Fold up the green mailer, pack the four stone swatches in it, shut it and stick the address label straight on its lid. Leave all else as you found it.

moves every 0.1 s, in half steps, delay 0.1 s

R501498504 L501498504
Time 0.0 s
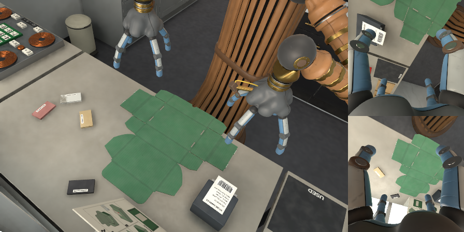C551 R484648436500600500556500417195t500390679i609500679m500609679r391500679e451619526 L577655366500600500444500583195t500610679i610500679m500390679r390500679e672626376

B498500505
B493499518
B486498534
B479497549
B474496559
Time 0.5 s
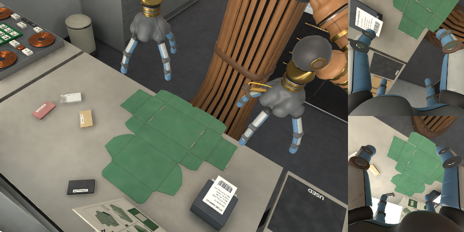C551 R496648429501600500564500423195t500390679i609500679m500609679r391500679e456619515 L596656368501600500437500577195t500610679i610500679m500390679r390500679e691626387

B472495564
B473495565
B476496560
B480497551
B485497537
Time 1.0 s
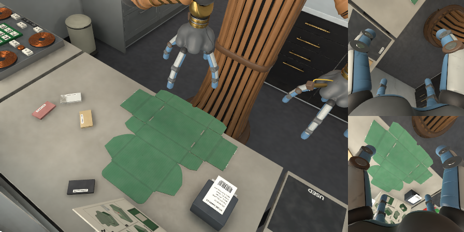C551 R531648419500600500579500439195t500390679i609500679m500609679r391500679e471619493 L642655382500600500421500561195t500610679i610500679m500390679r390500679e728626421

B492498521
hold
hold
hold
hold
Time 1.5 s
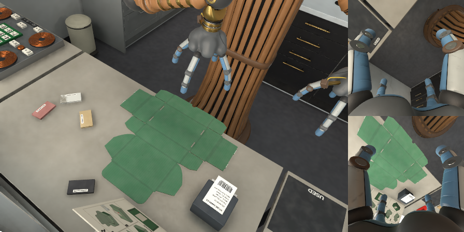C551 R536648417500600501582500442195t500390679i609500679m500609679r391500679e474619490 L648656384500600500418500558195t500610679i610500679m500390679r390500679e734626427

hold
hold
hold
hold
hold
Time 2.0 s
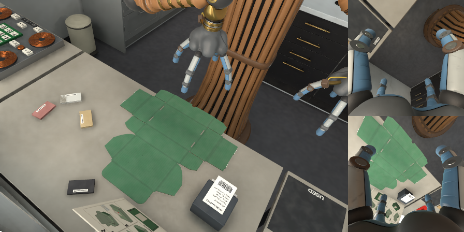C551 R536648417500600500582500442195t500390679i609500679m500609679r391500679e474619490 L648655385500600500418500558195t500610679i610500679m500390679r390500679e734626428

R498500502
R492504501500500498500
R482514499499498496500e490500512
R464528494499498494500e480498524
R448538491501498492500e473500533
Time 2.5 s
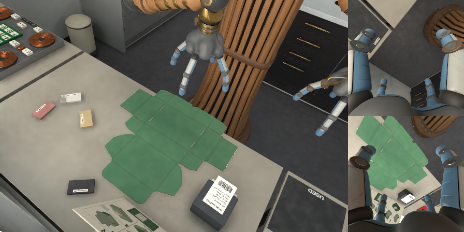C551 R532652416503600500582498443195t500390679i609500679m500609679r391500679e471619493 L648655385500600500418500558195t500610679i610500679m500390679r390500679e734626428

R435548489500498490500e469502542
R423556489496500489500e464502551
R411564491494500489500e461502559
R400568497492500489500e464506563
R395568502490500490500e465508569
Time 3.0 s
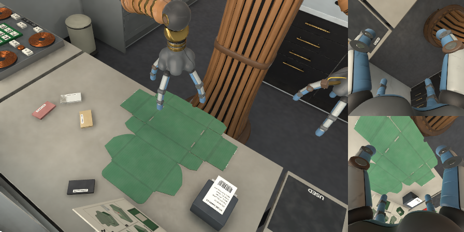C551 R511668412513599498582488444195t500390679i609500679m500609679r391500679e461620508 L648655385500600500418500558195t500610679i610500679m500390679r390500679e734626428

R392566506490502491500e469506566 L501498504
R395562512491504493500e472504564
R401558517489502496500e477504557
R414548517490502500500e482504550
R432538518492502499500e487502541
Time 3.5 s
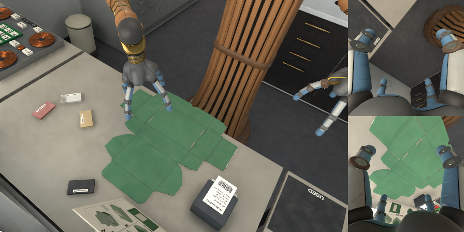C551 R483685414519598490581479445195t500390679i609500679m500609679r391500679e454621525 L648655385500600500418500558195t500610679i610500679m500390679r390500679e734626428

R452526514494502501500e492502526
R473512509e498504513
R491504506e500500502
hold
hold
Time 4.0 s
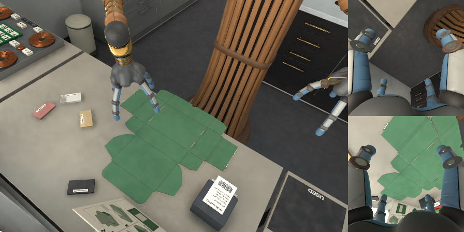C551 R477689416518597488580478445195t500390679i609500679m500609679r391500679e453621529 L648655385500600500418500558195t500610679i610500679m500390679r390500679e734626428

hold
hold
R499498504
hold
R501496504
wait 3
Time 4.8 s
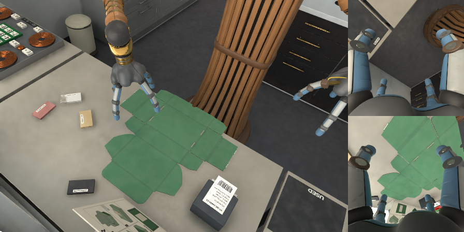C551 R477689416518598488580478444195t500390679i609500679m500609679r391500679e453621529 L648655385500600500418500558195t500610679i610500679m500390679r390500679e734626428

R499500504
hold
L501500506
L503504508
L505506507502500502500
L506506509
L508508511502500502500
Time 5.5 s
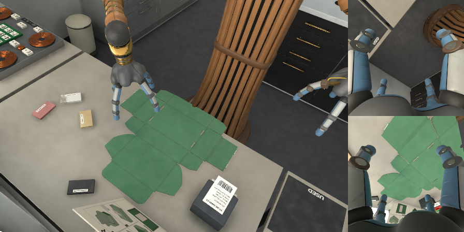C551 R477689416518598488580478444195t500390679i609500679m500609679r391500679e453621529 L649657386499600501418499558195t500610679i610500679m500390679r390500679e735628430

L508510513504500501500
L510510512505498503500
L511512514505498503500
L511516516505500503500e501522518
L511518518505500503500e499524518
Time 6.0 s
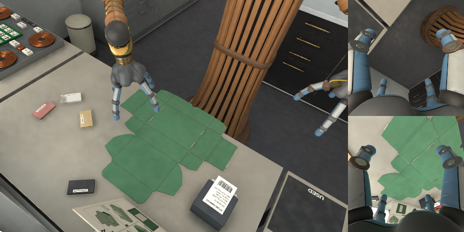C551 R477689416518598488580478444195t500390679i609500679m500609679r391500679e453621529 L652660389497600505418494557195t500610679i610500679m500390679r390500679e736632436

L511518518507500503500e501522520
L512518520507500505500
L512520522505500505500
L514520524505498505500
L512520524507498507500e499528531
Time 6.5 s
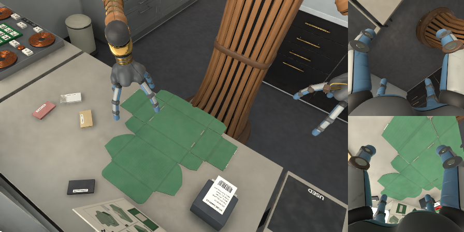C551 R477689416518598488580478444195t500390679i609500679m500609679r391500679e453621529 L655666394492599511419488557195t500610679i610500679m500390679r390500679e738638445

L510522525507500507500e495530531
L509524527507500507500e498528535
L509524529507500507500e496528537
L509524529508500509500e495532539
L505524532506500511500e493532542
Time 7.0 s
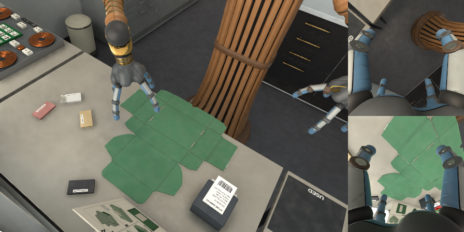C551 R477689416518598488580478444195t500390679i609500679m500609679r391500679e453621529 L658673401485597517420478555195t500610679i610500679m500390679r390500679e737647456

L503524532506498511500e489534542
L503522532506500511500e489532542
L499522531506500511500e485534541
L497522531506500513500e483534543
L495522531504500513500e481534546
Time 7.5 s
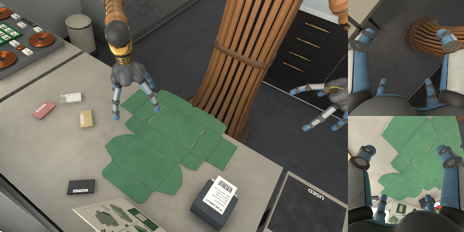C551 R477689416518598488580478444195t500390679i609500679m500609679r391500679e453621529 L658680409474594523423465553195t500610679i610500679m500390679r390500679e734656470

L493518530504500513500e480536546
L491516530505500515500e473536545
L489516528503500518500e469536546
L484516527501500518500e467536544
R500498502 L484514523501498516500e464536541
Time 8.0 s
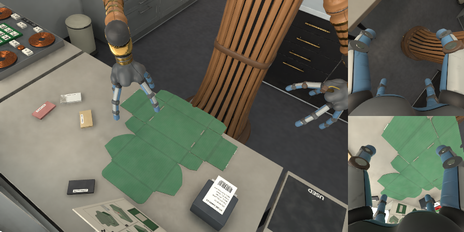C551 R477689416518598488580478444195t500390679i609500679m500609679r391500679e453621529 L655685416459588526429452552195t500610679i610500679m500390679r390500679e726666485

L481512521499498516500e460536537
L477510518499500518500e455536536
L470510515500500522500e451536533
L463514510500500524500e444538530
L452520506500500526500e437540525
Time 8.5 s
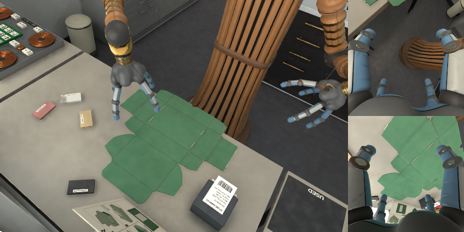C551 R477689416518598488580478444195t500390679i609500679m500609679r391500679e453621529 L647688421443578525439440552195t500610679i610500679m500390679r390500679e713676496

L439524500501500530500e430540520
L429524498501502532500e425540513
L420520497500504533500e420538506
L412514497498506533500e419536500
L409504499493510532500e418532496
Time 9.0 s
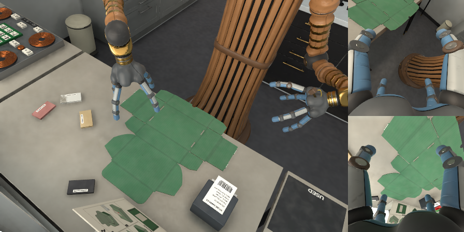C551 R476689416518598488580478444195t500390679i609500679m500609679r391500679e453621529 L627694420423558526461424553195t500610679i610500679m500390679r390500679e693687500

L405494500487514531500e417528490
L405484500483516531500e418524486
L408474497479516532500e419522479
L410466493477516530500e420518473
L412462487476516528500e423514465
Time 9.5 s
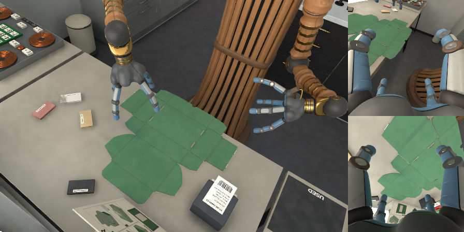C551 R476689416518598488580478444195t500390679i609500679m500609679r391500679e453621529 L601690419412537531493426567195t500610679i610500679m500390679r390500679e671693496

L416456482474516529500e426510460
L419450479471514529500e429508455
L425444476470514527500e435504452
L431440475468514526500e440500445
L436438472468512526500
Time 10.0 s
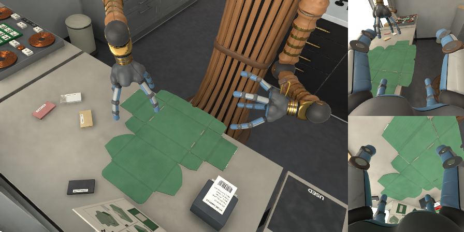C551 R476689416518598488580478444195t500390679i609500679m500609679r391500679e453621529 L578676413410522537522449583195t500610679i610500679m500390679r390500679e653695483

L442438469466512524500
L446436471465512522500e458490434
L453436472465512520500e468486430
L453428465459512521500e472482422
L460434466460512517500e476480421
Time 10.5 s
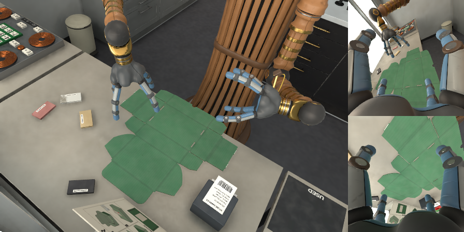C551 R476689416518598488580478444195t500390679i609500679m500609679r391500679e453621529 L562658405411516543540485590195t500610679i610500679m500390679r390500679e642691465

L471444471464512514500e484478428
L477446472464512514500e490476429
L481450473464510512500e498474427
L485454472463510510500e504472428
L489460473463512508500e510468427
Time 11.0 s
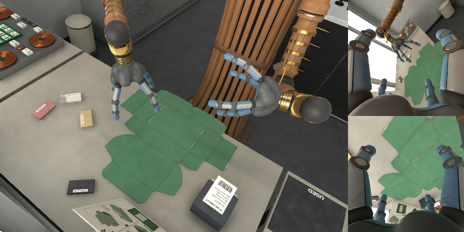C551 R476689416518598488580478444195t500390679i609500679m500609679r391500679e453621529 L554644397414521546551523583195t500610679i610500679m500390679r390500679e641685446

L493466473464512504500e516466428
L498470474466510502500e521466432
L502476473468510501500e525464435
L505484473468512501500e530462438
L506490475467514500500e534460439
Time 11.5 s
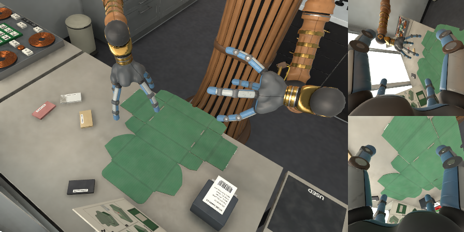C551 R476689416518598488580478444195t500390679i609500679m500609679r391500679e453621529 L553637389419534547558550564195t500610679i610500679m500390679r390500679e647676428

L501496480469514495500e533458442
L487500486469514495500e527456445
L471506495471516495500e519456448
L458512503472516493500e510456450
L453516510474516492500e504456453
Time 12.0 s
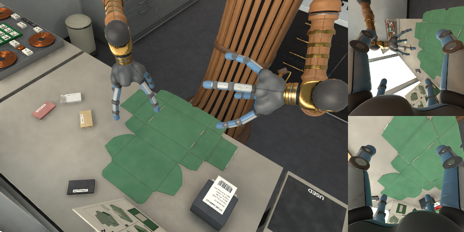C551 R476689416518598488580478444195t500390679i609500679m500609679r391500679e453621529 L549638384428551547569562538195t500610679i610500679m500390679r390500679e654664413

L451520512475516494500e500454455
L455526512475518494500e499454460
L461530509474516492500e498454462
L466534506476516492500e498456464
L473536507479516494500e498458466
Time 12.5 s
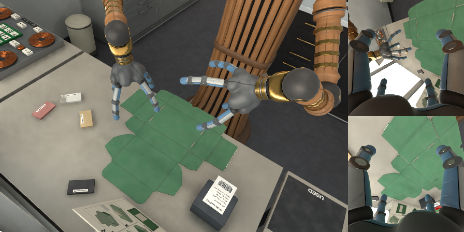C551 R476689416518598488580478444195t500390679i609500679m500609679r391500679e453621529 L537646386440567544577563510195t500610679i610500679m500390679r390500679e655652403

L476538504479514494500e499458468
L482540499478514492500e499458470
L489540498478514492500e499458472
L493542495480514491500e500460474
L499542492482512491500e498462476
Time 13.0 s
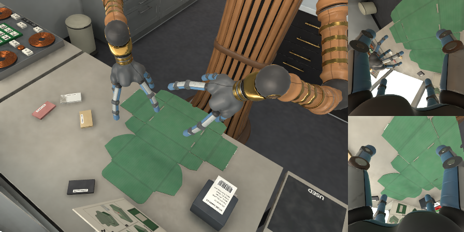C551 R476689416518598488580478444195t500390679i609500679m500609679r391500679e453621529 L532659386452579537581556486195t500610679i610500679m500390679r390500679e656641395

L501540492482512491500e498462478
L504540489482512491500e499462480
L508540486483512493500e499466482
L512538486485512493500e499468484
L514534485486510492500e495468485
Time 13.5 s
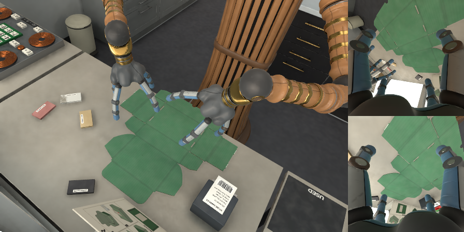C551 R476689416518598488580478444195t500390679i609500679m500609679r391500679e453621529 L533671382463588529583546467195t500610679i610500679m500390679r390500679e657632390

L514532485486510492500e495468485
L515532483486510492500e496472487
L515528483488508492500e494474489
L515526483489508494500e494476491
L518524485491508493500e494478491
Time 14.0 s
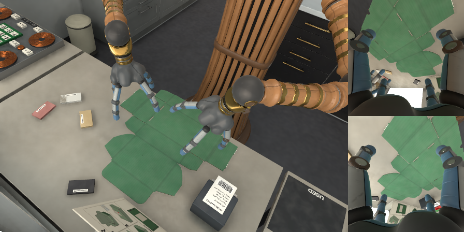C551 R476689416518598488580478444195t500390679i609500679m500609679r391500679e453621529 L537680376472594522582535455195t500610679i610500679m500390679r390500679e658624387

L518520487491506493500e494480491
L516518485491506493500e495480493
L516516487493506495500e493484493
L514514489493504495500e495486495
L513512492495504497500e493488495
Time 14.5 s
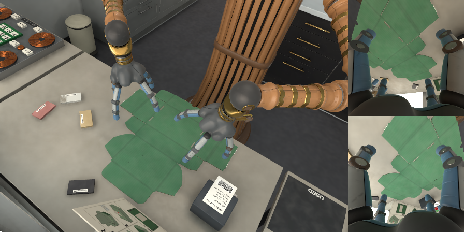C551 R476689416518598488580478444195t500390679i609500679m500609679r391500679e453621529 L541686372479596516581527447195t500610679i610500679m500390679r390500679e658620385

L511508492495504497500e493490497
L509506492e491494497
L505504495498502498500e491494497
L506502499
hold
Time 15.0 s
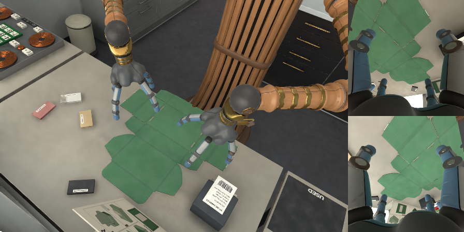C551 R476689416518598488580478444195t500390679i609500679m500609679r391500679e453621529 L543689369481597514580523444195t500610679i610500679m500390679r390500679e659618384

L502498502
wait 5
L503498504
hold
hold
hold
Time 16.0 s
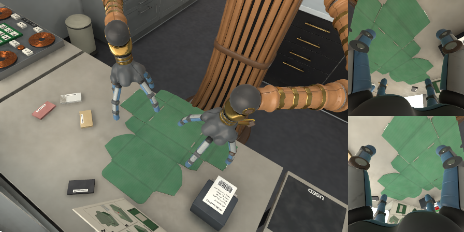C551 R476689416518598488580478444195t500390679i609500679m500609679r391500679e453621529 L544689370481597513580523444195t500610679i610500679m500390679r390500679e659618384

R503508504t500505500i495500500m500495500r505500500 L500506502t500495500i495500500m500505500r505500500
R503518504t500511500i490500500m500490500r510500500 L498516502t500489500i489500500m500511500r511500500
R501522504t500511500i489500500m500489500r511500500 L498520502t500489500i488500500m500512500r512500500
R501522504t500509500i489500500m500489500r511500500 L500520502t500491500i489500500m500511500r511500500
R501522504t500506500i489500500m500489500r511500500 L500522502t500494500i489500500m500511500r511500500
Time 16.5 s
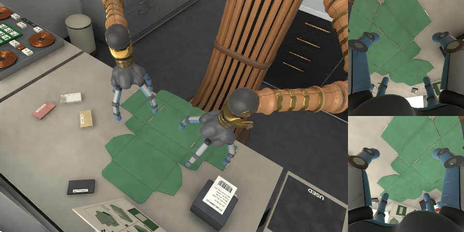C551 R476693417518598488580478444175t500403679i597500679m500597679r403500679e453624530 L543693369481597514580523444174t500597679i597500679m500403679r403500679e658620385

R501522504t500505500i489500500m500489500r511500500 L499522504t500495500i489500500m500511500r511500500
R498520502t500505500i489500500m500489500r511500500 L498520502t500494500i489500500m500511500r511500500
R498520502t500507500i489500500m500489500r511500500 L500520500498500500500t500493500i489500500m500511500r511500500
R498520502500502500500t500508500i489500500m500489500r511500500 L500520500t500492500i489500500m500511500r511500500
R498522502t500508500i489500500m500489500r511500500e505506495 L498520502t500492500i489500500m500511500r511500500
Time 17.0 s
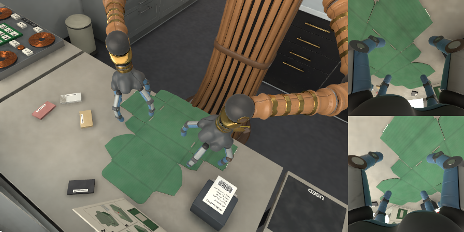C551 R476700417518598488580478444148t500413679i580500679m500580679r420500679e455627530 L543700369481597513580523444147t500587679i580500679m500420679r420500679e657623386

R500522502t500508500i489500500m500489500r511500500e505506493 L499520504t500491500i488500500m500512500r512500500
R500522502t500509500i489500500m500488500r511500500e505508493 L501522504t500491500i488500500m500512500r512500500e488506502
R500522502t500509500i488500500m500488500r512500500 L501522504t500491500i488500500m500512500r512500500
R498518500t500509500i488500500m500488500r512500500 L500520502t500491500i488500500m500512500r512500500
R498510500t500509500i488500500m500488500r512500500 L502512502t500491500i488500500m500512500r512500500
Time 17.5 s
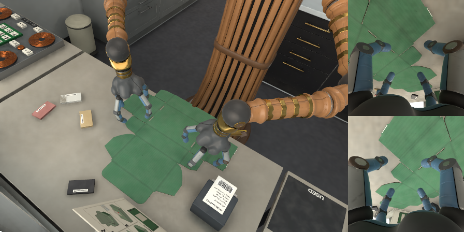C551 R475706417519597488580478444117t500426679i563500679m500563679r437500679e456629530 L542706370481597513580523444116t500573679i563500679m500437679r437500679e656626387

R500502502t500511500i488500500m500488500r512500500 Lt500489500i488500500m500512500r512500500
Rt500512500i487500500m500487500r513500500 L502498502t500488500i487500500m500513500r513500500
Rt500512500i487500500m500487500r513500500 Lt500488500i487500500m500513500r513500500
Rt500513500i487500500m500487500r513500500 Lt500487500i488500500m500512500r512500500
Rt500513500i494500500m500494500r506500500 Lt500487500i494500500m500506500r506500500
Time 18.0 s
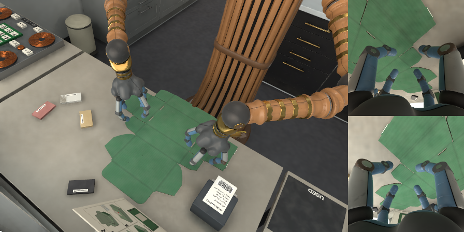C551 R475707417518597488580478444080t500444679i545500679m500545679r455500679e456629530 L543707370481597513580523444080t500555679i544500679m500456679r456500679e657626387

Rt500513499i495500499m500495499r505500499 Lt500487500i496500500m500504500r504500500
Rt500503499i497500499m500497499r503500499 Lt500498499i496500499m500504499r504500499
Rt500505498i489500496m500489496r511500496 Lt500495497i489500496m500511496r511500496
Rt500510496i481500493m500481493r519500493 Lt500490496i482500493m500518493r518500493
Rt500503501i501500501m500502501r499500501 Lt500497501i502500501m500498501r498500501
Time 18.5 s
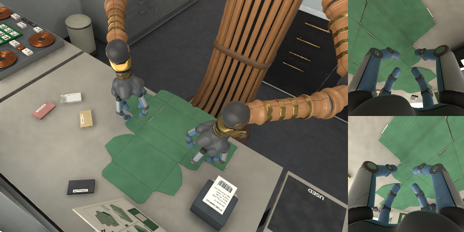C551 R475707417518597488580478444054t500458677i532500676m500532676r468500676e456629530 L543707370481597513580523444054t500542677i532500676m500468676r468500676e657626387

Rt500501502m500508503 Lt500500502
R500500502t500497502i510500504m500510504r490500504 L500500502t500501502
R500518502t500501500i505500501m500505501r495500501 L500518502
R501536504t500502500 L500540502500502500500
R503540504 L500544502
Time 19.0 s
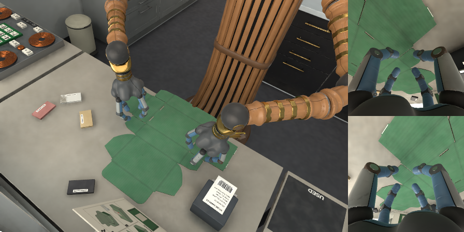C551 R475711417518597488580478444060t500460678i539500679m500539679r461500679e457631530 L542711370482597513579523444059t500540678i539500679m500461679r461500679e656628388

R500532502 L500534502
R500522502 L502520502
R504512501 L503510504
R511504504 L502504510e492498499
R519502505 L501504520t500501501
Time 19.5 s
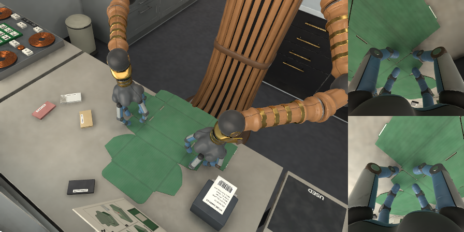C551 R476716417518598488580478444059t500461678i540500679m500540679r460500679e458634530 L542716370482597513579522443058t500538678i539500679m500461679r461500679e655630389

R524502512 L507504527
R526502522t500499500e498506513 L516502532t500502502
R528500534t500498501e496506523 L523502539t500503502
R531500541e497512531 L526500544t500503502
R532502543t500498501e500514533 L528500546t500504501
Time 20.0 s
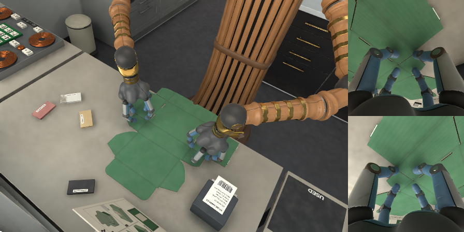C551 R482716423517598487580478444059t500461678i540500679m500540679r460500679e457636536 L546716378482598512579522443058t500539679i539500679m500461679r461500679e661632390

R529504542t500498501e501514530 L528502544t500503501
R526504534e502510524 L525502538
R521504527 L522504531
R513502516 L514504520
Rt500497502
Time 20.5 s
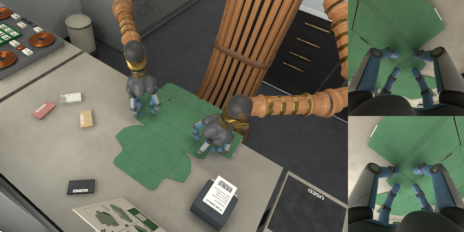C551 R487716431517598487580478444059t500461678i540500679m500540679r460500679e457637542 L552716386482598512579522443059t500539679i539500679m500461679r461500679e668633392

R505504503t500497502 Lt500503501
Rt500496502 L501504506
R505502503i501500500r499500500 L501502506
R502488500500504498500t500495501 L503484506500498502500
R499474494502508500500t500493501i502500500m500502500r498500500 L503464508498498502500
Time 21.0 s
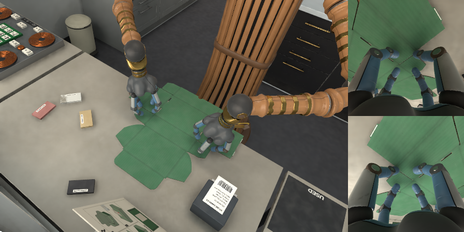C551 R488715431518598488579478443061t500459680i540500679m500540679r460500679e457637542 L552715387482598512579522443061t500541680i539500679m500461679r461500679e668633392

R507472491504516501500t500495500i504500500m500505500r496500500 L511458527489498504500t500500499
R521482490505524503500t500500499i502500500m500503500r498500500 L521468553481498505500t500498499e533492502
R531492489507530505500t500497499i507500500m500507500r493500500 L534480577475496508500e544504511
R532496488509534505500t500500499i503500500m500502500r497500500 L541488594471496509500
R534498488509534505500t500494499i508500500m500507500r492500500 L544494600469496509500
